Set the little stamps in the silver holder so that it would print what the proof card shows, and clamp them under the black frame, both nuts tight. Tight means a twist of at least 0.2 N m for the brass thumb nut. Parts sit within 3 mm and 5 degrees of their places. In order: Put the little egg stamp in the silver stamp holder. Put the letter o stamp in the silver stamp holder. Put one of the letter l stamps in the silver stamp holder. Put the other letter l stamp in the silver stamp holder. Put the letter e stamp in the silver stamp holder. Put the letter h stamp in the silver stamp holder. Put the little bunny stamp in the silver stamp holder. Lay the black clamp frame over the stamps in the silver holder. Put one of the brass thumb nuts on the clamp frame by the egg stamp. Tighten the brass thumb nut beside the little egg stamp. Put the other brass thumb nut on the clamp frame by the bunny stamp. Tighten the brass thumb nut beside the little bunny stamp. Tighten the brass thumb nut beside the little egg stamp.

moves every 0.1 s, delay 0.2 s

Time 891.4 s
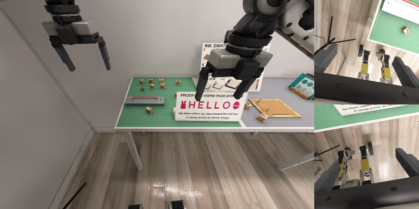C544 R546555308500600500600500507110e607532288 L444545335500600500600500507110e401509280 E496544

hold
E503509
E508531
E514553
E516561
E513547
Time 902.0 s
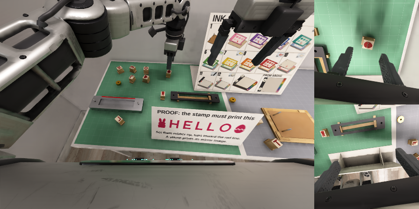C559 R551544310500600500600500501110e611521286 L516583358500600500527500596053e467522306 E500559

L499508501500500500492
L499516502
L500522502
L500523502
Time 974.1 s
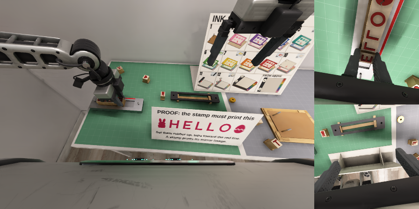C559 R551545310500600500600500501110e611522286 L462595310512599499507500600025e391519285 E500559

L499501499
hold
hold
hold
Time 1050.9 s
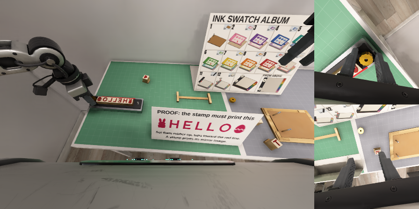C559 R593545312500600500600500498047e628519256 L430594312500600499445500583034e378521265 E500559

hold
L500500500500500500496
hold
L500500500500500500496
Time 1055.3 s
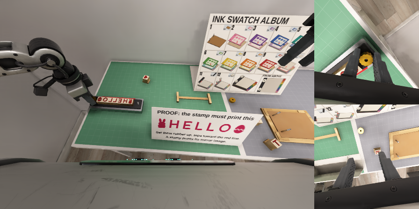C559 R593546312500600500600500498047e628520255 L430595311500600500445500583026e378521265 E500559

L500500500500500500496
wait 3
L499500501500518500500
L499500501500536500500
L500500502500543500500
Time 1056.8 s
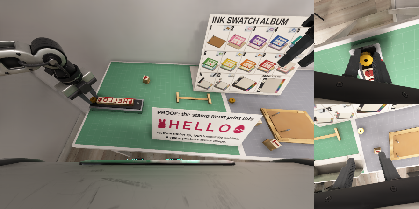C559 R593547312500600500600500498047e628520255 L430595313500600500563500578024e378522266 E500559

hold
L500500499499500500515
L500500499499500500510
hold
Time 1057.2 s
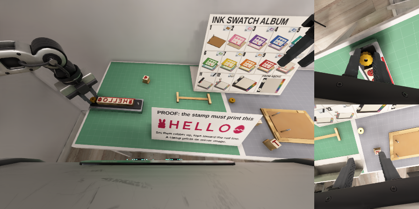C559 R593546312500600500600500498047e628520255 L430595313500600500565500576027e378522266 E500559

hold
L500499500501496500500
L499499500501482500500
L499500499500466500500
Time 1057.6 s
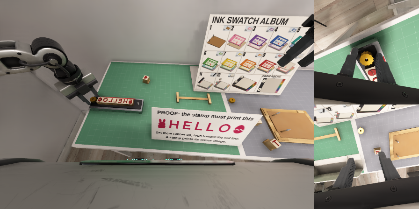C559 R593546312500600500600500498047e628520255 L430595313500600499565500576034e378522266 E500559

L499501498499458500500
L500500498500457500500e501499500
L501499499500457500500
L501499499500457500500
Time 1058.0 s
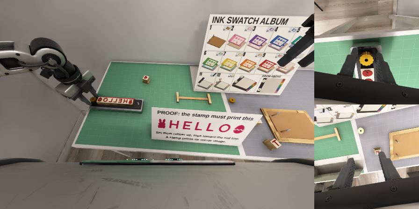C559 R593546312500600500600500498047e628520255 L429595312500600499521501598034e378522265 E500559

L501500499500456500500
L501500498500459500500
L500500498500475500500
L500500500500491500500
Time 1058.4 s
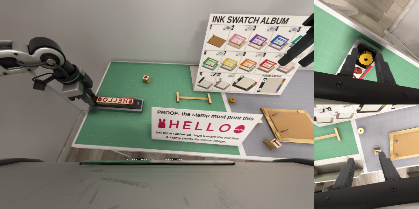C559 R593546312500600500600500498047e628520255 L430595312500600500458500591034e378522265 E500559

hold
hold
L500500500500500500496
hold
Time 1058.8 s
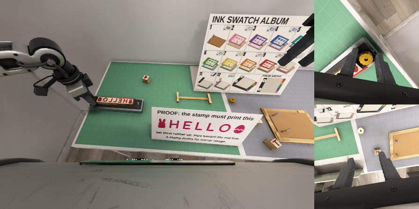C559 R593546312500600500600500498047e628520255 L430595312500600500445500583034e378522265 E500559

L500500500500500500496
hold
L500500500500500500496
hold
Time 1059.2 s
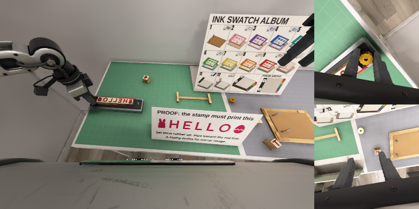C559 R593546312500600500600500498047e628520255 L430595312500600499445501583026e378522265 E500559

hold
hold
L500500500500518500496e502496502
L499500501500536500500
L500500502500543500500
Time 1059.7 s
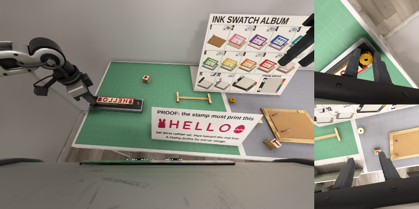C559 R593546312500600500600500498047e628520255 L430595312500600500453500588025e378522265 E500559

L500501502500544500500
L500501502500544500500
L500500502500543500500
L501500502500543500500e501497502
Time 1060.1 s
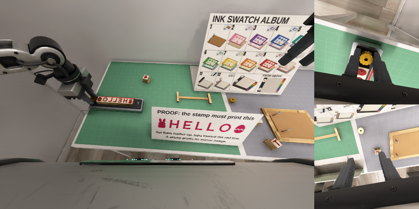C559 R593546312500600500600500498047e628519256 L430594313500600499516501599025e378521266 E500559

L501501501500541500500
L501501501500526500500
hold
hold
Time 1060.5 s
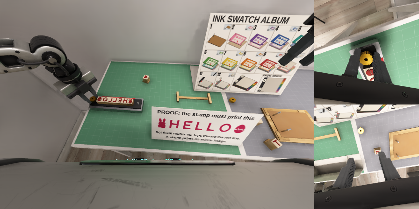C559 R593546312500600500600500498047e628519256 L430594313499600500565501576025e378521267 E500559

hold
L500500500500500500514
L500500500500500500509
hold
hold
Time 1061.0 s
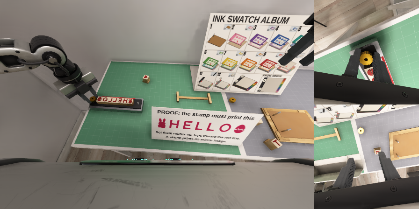C559 R593546312500600500600500498047e628519256 L430594313499600500565501576038e378521267 E500559

L500501499500490500500
L499501499500473500500
L499500498500461500500
L499500498500457500500
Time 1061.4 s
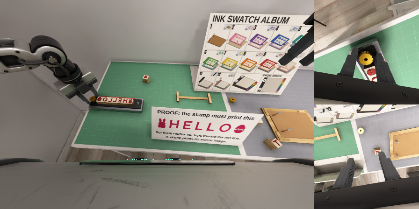C559 R593546312500600500600500498047e628519256 L430594313500600500557501582034e378521266 E500559

L500500498500457500500e499498498
L500500498500457500500
L500499499501457500500
L500500499500456500500
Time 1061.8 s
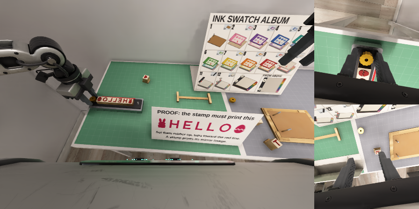C559 R593546312500600500600500498047e628520256 L430594312500600499497501600034e378521265 E500559

L500500499500466500500
L501500499500483500500
hold
L500500500
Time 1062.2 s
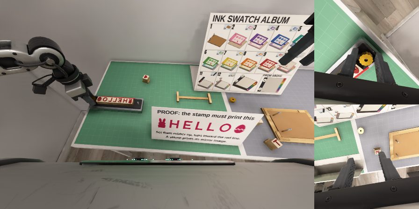C559 R593545312500600500600500498047e628519256 L430594312500600500446500584034e378522265 E500559

L500500501500501500496
hold
L500500500500500500496
hold
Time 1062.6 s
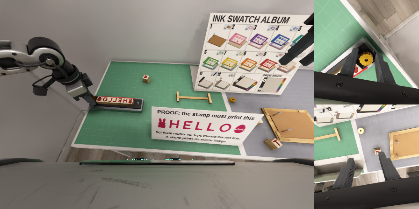C559 R593545312500600500600500498047e628519256 L430594312500600500445500584030e378522265 E500559

L500500500500500500496
L500500500
hold
hold
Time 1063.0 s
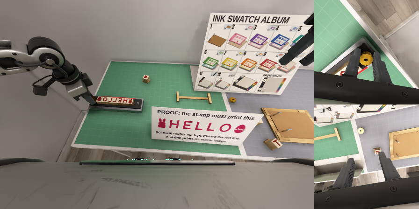C559 R593545312500600500600500498047e628519256 L430594312500600500445500584024e378522265 E500559

L500500500500518500496
L500500501500536500500e502497503
L500500501500543500500
L500500501500543500500
L500500501500543500500
